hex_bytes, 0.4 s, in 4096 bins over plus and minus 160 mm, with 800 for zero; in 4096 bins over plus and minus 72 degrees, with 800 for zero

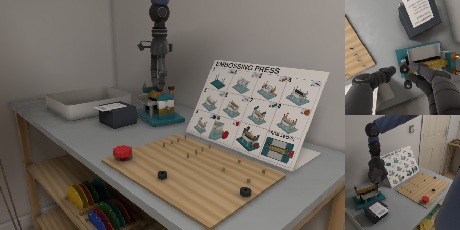R -49 217 1132, 0 100 0, -21 0 98, 30, tips 0 -27 177, 15 25 178, -15 25 178. Base. Camera 389, 0 29 96, 100 0 0

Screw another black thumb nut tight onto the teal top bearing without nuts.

88A4696897FE7FE7C9CFA800800800800800800800800800800800800
